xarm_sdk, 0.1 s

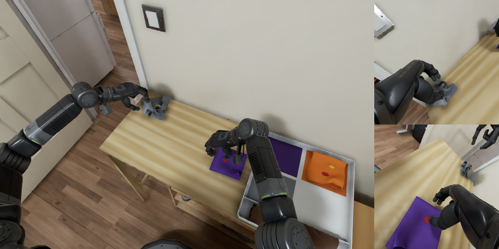R 557 -23 877, 0 -7 -100, -7 100 -7, 39, tips 15 20 124, 24 74 125, 6 74 125, -10 41 66, -22 39 59. L 572 333 992, 29 -20 -94, -88 33 -34, 33, tips 15 -23 124, 24 -71 125, 6 -71 125, -10 -40 66, -21 -39 59. Base. Camera 182 -123 1613, 50 31 -81, 47 -88 -5
right.set_servo_cartesian([557.0, -22.6, 877.3, -176.2, -0.1, -175.8])
right.set_gripper_position(345)
right.move_thumb(14.5, 20.0, 124.3)
right.move_index(24.0, 74.1, 125.4)
right.move_middle(6.3, 73.8, 125.0)
right.move_ring(-9.8, 40.6, 66.1)
right.move_little(-21.6, 38.7, 59.2)
left.set_servo_cartesian([572.4, 332.9, 992.4, -160.0, -4.7, -112.6])
left.set_gripper_position(294)
left.move_thumb(14.8, -22.6, 124.5)
left.move_index(23.5, -70.7, 125.5)
left.move_middle(6.5, -70.8, 125.5)
left.move_ring(-9.9, -40.0, 65.7)
left.move_little(-21.4, -38.7, 59.3)
base.move(0.0, 0.0, 0.0)

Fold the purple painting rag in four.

right.set_servo_cartesian([557.0, -20.8, 862.1, -176.2, 0.0, -175.8])
right.set_gripper_position(346)
right.move_thumb(14.7, 19.8, 124.3)
right.move_index(23.9, 74.2, 125.3)
right.move_middle(6.3, 73.9, 124.9)
right.move_ring(-9.9, 40.8, 65.6)
right.move_little(-21.4, 38.7, 59.1)
left.set_servo_cartesian([572.5, 332.8, 992.4, -160.0, -4.7, -112.6])
left.set_gripper_position(289)
left.move_thumb(14.8, -22.7, 124.4)
left.move_ring(-9.9, -40.0, 65.8)
left.move_little(-20.9, -38.9, 59.1)
